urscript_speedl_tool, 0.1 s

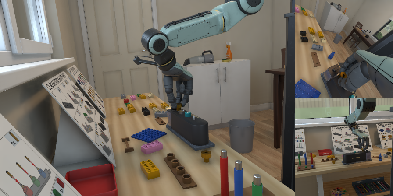R 94 212 844, 0 100 0, 68 0 73, 18, tips 20 38 148, 31 74 149, 8 76 149, -13 48 75. Base. Camera 325, -2 21 98, 100 9 0

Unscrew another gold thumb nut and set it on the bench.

speedl(in_tool([0.000, 0.000, 0.000, 0.00, 0.00, -0.67]), a=5)
rq_move(250)
set_thumb([0.001, 0.014, -0.002])
set_index([0.000, 0.000, 0.000])
set_middle([0.000, 0.000, 0.000])
set_ring([0.000, 0.005, -0.011])
set_base([0.000, 0.000, 0.00])
